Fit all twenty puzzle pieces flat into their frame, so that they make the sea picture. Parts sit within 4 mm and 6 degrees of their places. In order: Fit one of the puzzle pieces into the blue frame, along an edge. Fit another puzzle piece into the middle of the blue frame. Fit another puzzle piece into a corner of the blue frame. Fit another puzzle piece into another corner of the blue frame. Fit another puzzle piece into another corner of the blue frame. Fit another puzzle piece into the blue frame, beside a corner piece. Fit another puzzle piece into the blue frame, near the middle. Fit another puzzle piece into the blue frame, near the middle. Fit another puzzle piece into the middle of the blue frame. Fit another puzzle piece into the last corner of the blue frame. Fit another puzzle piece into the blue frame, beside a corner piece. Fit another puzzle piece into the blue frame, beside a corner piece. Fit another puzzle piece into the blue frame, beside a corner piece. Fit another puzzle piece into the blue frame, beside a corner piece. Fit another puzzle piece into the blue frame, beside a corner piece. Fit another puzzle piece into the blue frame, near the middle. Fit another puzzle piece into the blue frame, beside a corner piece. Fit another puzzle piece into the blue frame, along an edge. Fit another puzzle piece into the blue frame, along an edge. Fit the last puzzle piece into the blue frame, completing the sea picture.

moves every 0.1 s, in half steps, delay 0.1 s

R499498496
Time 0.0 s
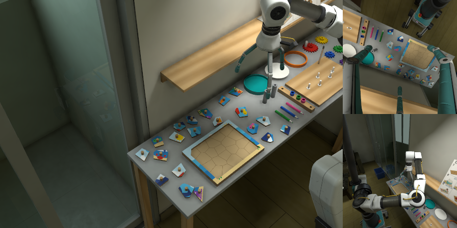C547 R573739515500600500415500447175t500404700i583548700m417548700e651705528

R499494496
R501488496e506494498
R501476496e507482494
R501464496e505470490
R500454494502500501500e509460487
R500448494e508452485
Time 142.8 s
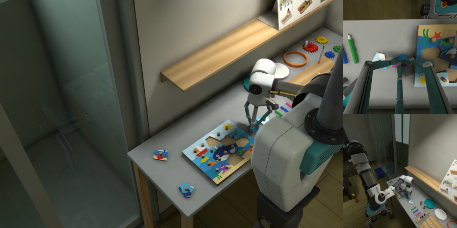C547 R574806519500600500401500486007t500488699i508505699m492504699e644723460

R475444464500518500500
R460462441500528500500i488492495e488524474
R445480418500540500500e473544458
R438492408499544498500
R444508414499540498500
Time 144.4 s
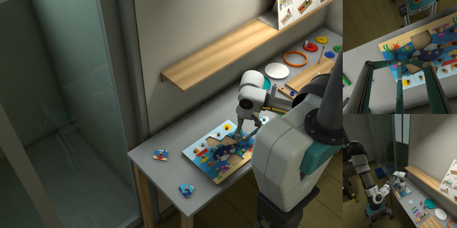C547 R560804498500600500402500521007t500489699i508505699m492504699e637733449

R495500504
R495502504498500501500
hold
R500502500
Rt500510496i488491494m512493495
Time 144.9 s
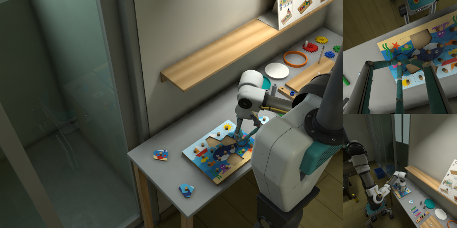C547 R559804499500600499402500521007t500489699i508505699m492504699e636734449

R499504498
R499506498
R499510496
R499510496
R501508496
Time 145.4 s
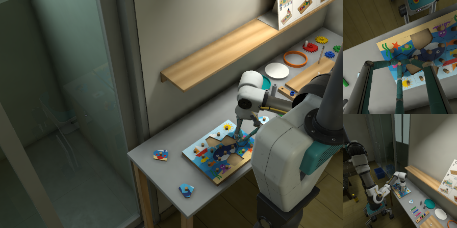C547 R559806499500600499402500521007t500489698i508505699m492504699e636734449

R501506498
hold
hold
hold
R499500498t500507498i491494496m509495497
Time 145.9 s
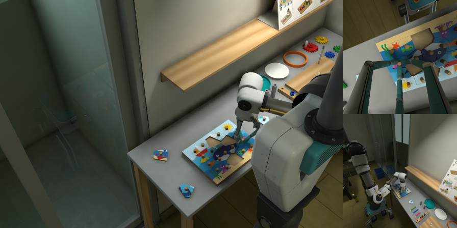C547 R559807499500600499402500521008t500488698i508505699m492504699e636734449

Rt500502499i497498499m503498499
Rt500499500i501500500m499500500
Rt500499500i501501500m499501500
R499498498t500498500i501501500m498501500
R499496498t500498500i502501500m498501500
R499488498t500497500i503501500m497501500
R499480498i504502500m495503500
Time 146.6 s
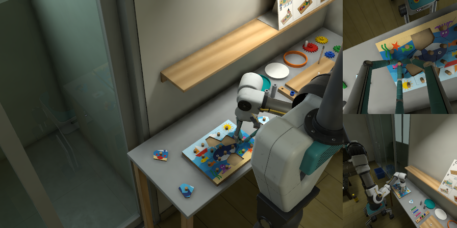C547 R559807499500600499402500521014t500485699i511506699m489505699e636734449

R504472501502496499500
R510468507502488499500t500500501i502502500
R526472526500470500500t500499501m499501500
R545480545500450500500
R566490568500426500500m500501500
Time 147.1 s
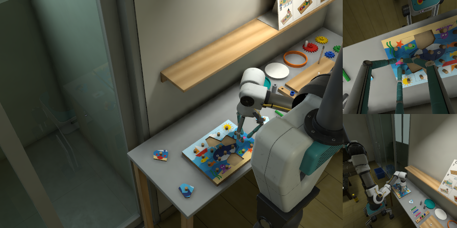C547 R563802503500600500400500507021t500483700i515509699m485508699e640730453

R583496584500410500500
R592496594500400500500e562410561
R593496596500398500500e554412557
R584498588501406502500e541424546
R571500573502418501500
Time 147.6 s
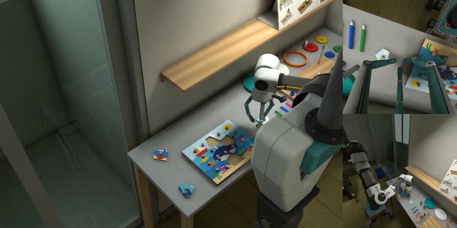C547 R580802521500600499418500443022t500483700i515509699m485509699e651713465

R550502550502442501500
R531502528502464499500
R514502513
hold
hold
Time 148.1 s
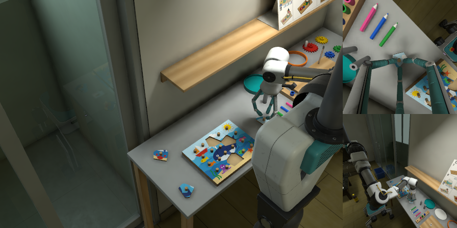C547 R587803529500600500436500423022t500483700i515509699m485509699e653707469

hold
R499496496500500500500
hold
R499502498
R500512500
R498522501
R498530501
R499530498t500505500i496498500m504498500
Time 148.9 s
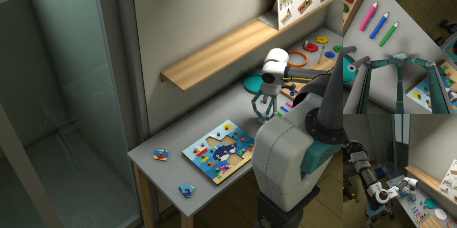C547 R587806529500600500436500423022t500483700i515509699m485509699e652709468

R499524498
R499516498t500505500i496497500m504498500
R499506498t500505500i496497500m504497500
Rt500505500m504497500
Rt500501500i500500501m504497500
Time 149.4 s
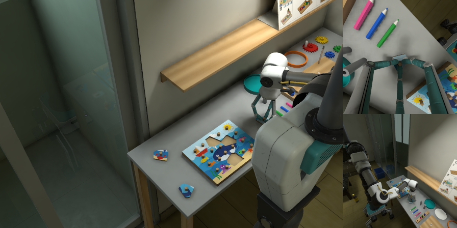C547 R587810529500600500436500423009t500490700i510506700m490506700e650711468

R501490498t500504498i495497498m504497498
R499476498t500508496i490494495m509495495
R499456496500502500500i489494495
R494438493500506500500
R484438488500522500500t500507498i491494496m509495497
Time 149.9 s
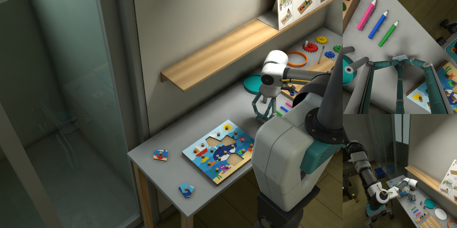C547 R587805529500600500435500424007t500491699i509506699m491506699e652708469

R467452480500546500500
R448472472500572500500
R431486464500596500500e455568474
R421492459500612500500i490494496m510494496
R416496454500622500500t500509497i488493495m511493495
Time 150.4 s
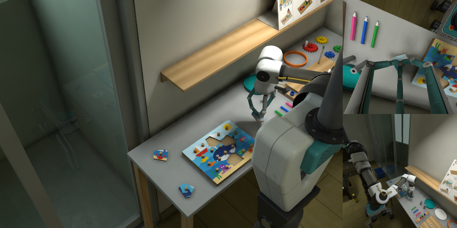C547 R577799524500600500406500465007t500491699i509505699m491506699e647716466

R413498453500626500500t500510497i487492495m513493495
R413498453500626500500
R413498453500626500500
R413496453499626498500i486492494e391580442
R413498453499626498500
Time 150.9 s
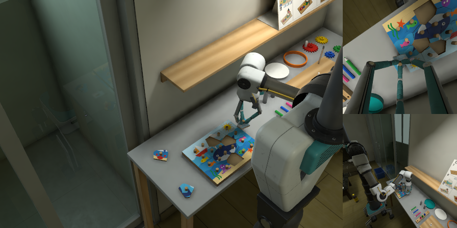C547 R559799515500600500414500551007t500491699i509506699m492506699e629734455

R413498453499626498500
R414498454502626499500
R413498453502628499500
R416498454502624499500
R418498455499620498500
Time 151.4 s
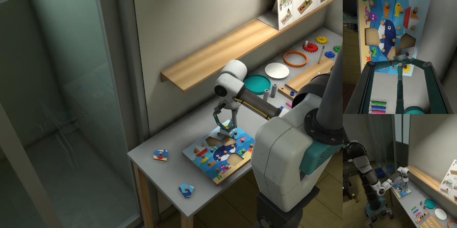C547 R541799505500600500487500599007t500491699i509506699m492506699e603746441

R430504460499604498500
R443514469499580498500
R464522477502552499500
R482524489502528499500
R492520494
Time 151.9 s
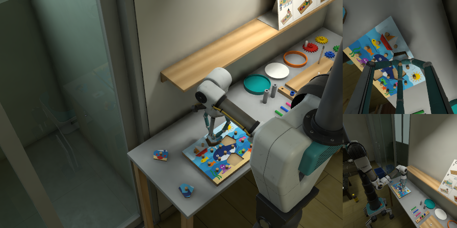C547 R530802500500600500540500591007t500491699i509506699m492506699e587748431

hold
hold
hold
hold
R499498498502506501500
R500500500502510501500
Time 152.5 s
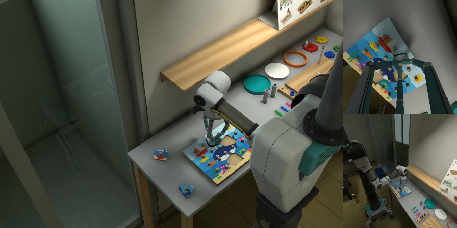C547 R530804499500600500542500591007t500491699i509506699m492506699e586748430

R499502498
R499504498
R499508498
R499510498
R501510498
